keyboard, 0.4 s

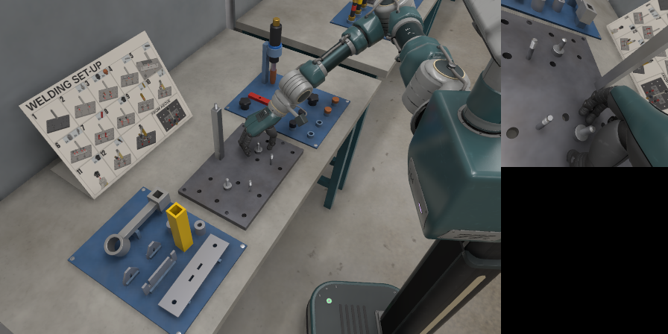R 30 836 796, 0 100 0, -96 0 -27, 49, tips 16 13 124, 24 80 125, 6 74 125, -10 41 62, -22 39 56. Base. Camera 860, 0 76 65, 100 -1 0

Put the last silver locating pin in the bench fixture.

> d2 r26 w2 q2 x6 thumb -1 4 1 index 0 -2 0 ring 0 0 2 little 0 0 1
